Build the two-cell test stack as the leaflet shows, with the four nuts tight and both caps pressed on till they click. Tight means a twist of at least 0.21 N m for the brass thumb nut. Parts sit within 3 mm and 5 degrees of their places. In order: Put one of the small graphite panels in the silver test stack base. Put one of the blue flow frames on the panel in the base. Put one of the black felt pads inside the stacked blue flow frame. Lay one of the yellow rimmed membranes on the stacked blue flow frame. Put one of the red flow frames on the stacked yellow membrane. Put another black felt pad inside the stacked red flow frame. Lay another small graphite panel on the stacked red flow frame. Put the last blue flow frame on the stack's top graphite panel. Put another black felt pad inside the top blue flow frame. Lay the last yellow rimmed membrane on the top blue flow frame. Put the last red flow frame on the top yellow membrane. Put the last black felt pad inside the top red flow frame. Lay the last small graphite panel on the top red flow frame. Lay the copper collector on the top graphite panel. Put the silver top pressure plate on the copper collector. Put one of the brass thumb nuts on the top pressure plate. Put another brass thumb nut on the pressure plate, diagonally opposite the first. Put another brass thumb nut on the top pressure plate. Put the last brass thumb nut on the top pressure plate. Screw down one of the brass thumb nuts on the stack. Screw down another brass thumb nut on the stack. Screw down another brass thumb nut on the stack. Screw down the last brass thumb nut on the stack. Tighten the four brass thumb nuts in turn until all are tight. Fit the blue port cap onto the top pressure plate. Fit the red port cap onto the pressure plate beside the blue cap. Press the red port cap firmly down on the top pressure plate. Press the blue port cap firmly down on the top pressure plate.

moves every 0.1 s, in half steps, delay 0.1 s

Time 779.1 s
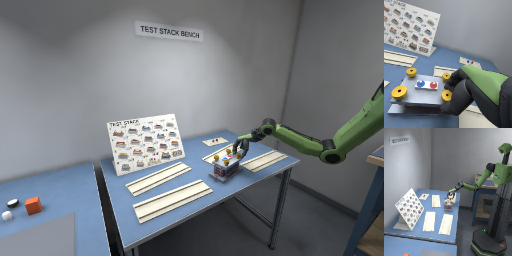C519 R568611463473595488459500591036t514521624i524572626m506572625r490541565e659587423

R500482500t501500500
R498474499501496498500
R485472487510478489500
R469474472517460484500
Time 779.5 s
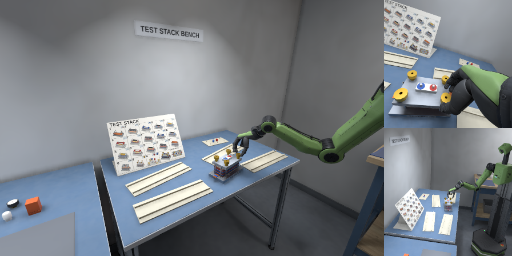C519 R567606462477597489453499588036t515522624i524572626m506572625r490540566e656586424

R461484464523448482500
R460494462524444482500
R460498462525444484500
R460498462525444484500
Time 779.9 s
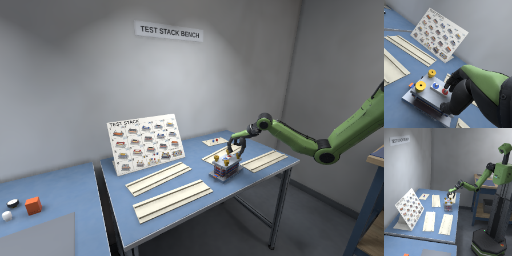C519 R559604455492600500422493562036t515521624i524572626m506572625r490540566e647585419

R462502460525444484500
R461502458525444484500
R464502459525444486500
R465502463525448486500
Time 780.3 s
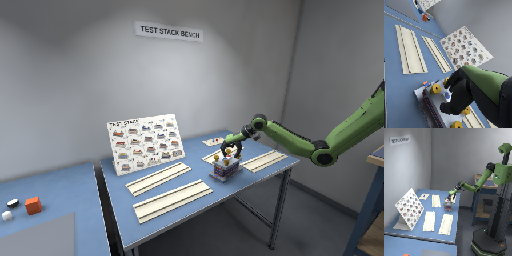C519 R551605447500598518403496524036t515521624i524572626m506572625r490540566e639584412

R475518471518460490500
R485532481511476495500
R493534489505488497500
R497524497
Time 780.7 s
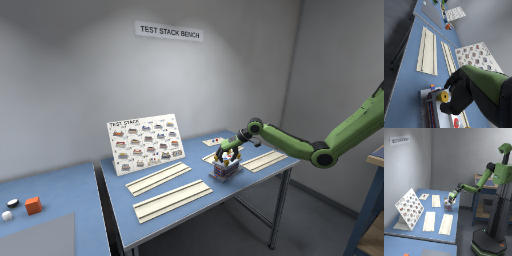C519 R547610443501596528400500503036t515521624i524572626m506572625r490540566e637583408

R500512498
hold
hold
hold
hold
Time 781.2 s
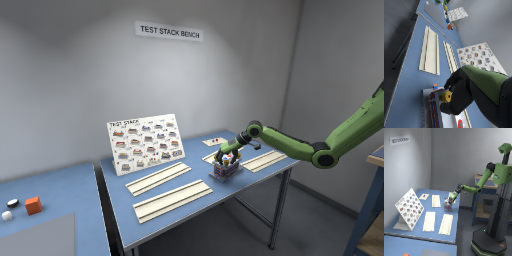C519 R547611443501596528400500502036t515521624i524572626m506572625r490540566e637584408

R500500502t500504500i500495500m500496500
R500500502500502502500t500512500i500487500m500488500
R500500502i500486500m500488500
Rt500508500i500493499m500489499
Rt501507498i499495498m500496498
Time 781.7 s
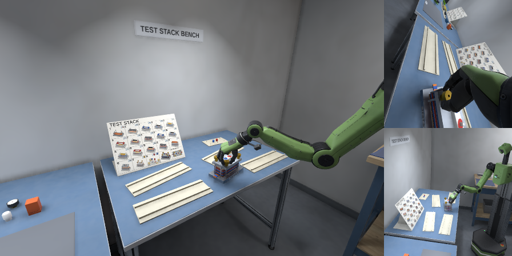C519 R547611443500596528400499503021t515527625i525563627m507564627r490540566e637584408

R500500500498502499500t502523492i497488495m499490494r500500498
R500500502494508499500t504537484i496481493m499484491r500500497
R499498502490514502500t505540481i496479491m499481490
R499498504484522504500t505540481i496478491m499480490r500500497
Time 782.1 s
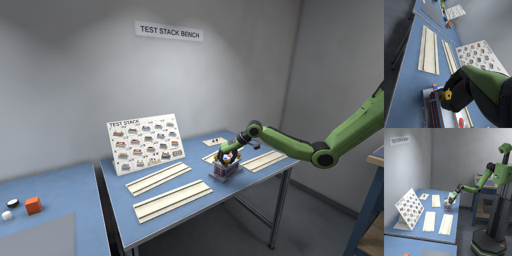C519 R547611443502597524400500509019t515529624i524562626m507563625r490540563e637583409

R497498507478530503500r500500497
R499498506477534506500
R502498508477536507500i498480492r500500497
R502498508478536509500
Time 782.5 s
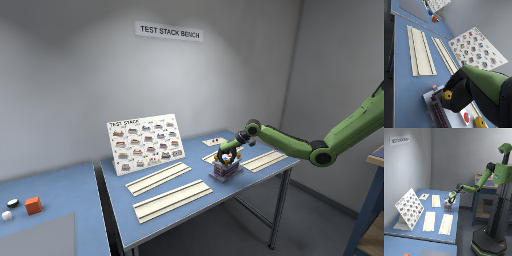C519 R547611443502600507405499532018t512529624i523560625m510563625r490540560e636583411

R502498510478538509500
R504498507478538511500t510540480i496484493m495479490r500501498
R504498507478536513500
R506498509479536515500t514539481m494477489r500501498
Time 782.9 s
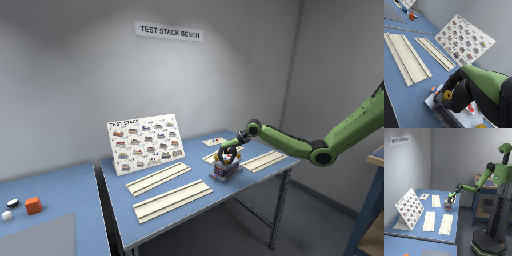C519 R547611443493599491418500557016t508530623i525557625m510564625r490541557e638583412

R506498509481536517500
R506500509485528514500t517538481m494475488r500501499
R506500509488520511500
R504500509493512506500t520538481m494474486r500501499
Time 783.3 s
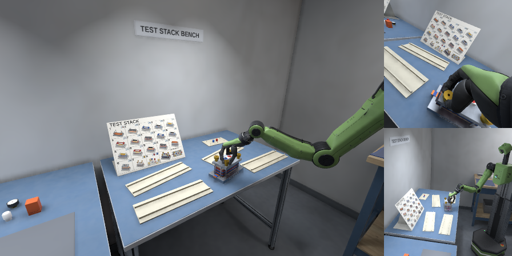C519 R547611443481597482430499572015t507532623i526558625m505565626r490542556e641585412

R504498507497506503500i495484493m500476488
Rt520537481i494482492m502478489
hold
Rt515528489i495485494m504485493
